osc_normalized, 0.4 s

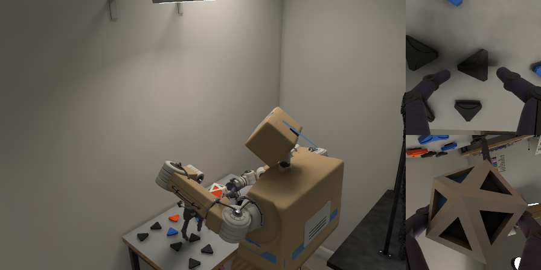R 438 -79 123, 9 100 -1, -95 9 29, 87, tips 0 -53 145, 0 51 146. L 400 134 39, 0 2 -100, 6 -100 -2, 64, tips 0 41 146, 0 -40 146. Base. Camera -529 935 1020, 67 -64 -38, -71 -70 -5

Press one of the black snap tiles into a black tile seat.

[0.003, -0.003, 0.000, 0.000, 0.000, 0.000, -0.14, 0.000, 0.000, 0.000, 0.000, 0.000, 0.000, 0.004, 0.004, -0.090, -0.003, -0.007, 0.007, 0.25, 0.000, -0.029, 0.000, 0.000, 0.027, 0.000, 0.000, 0.000, 0.000]
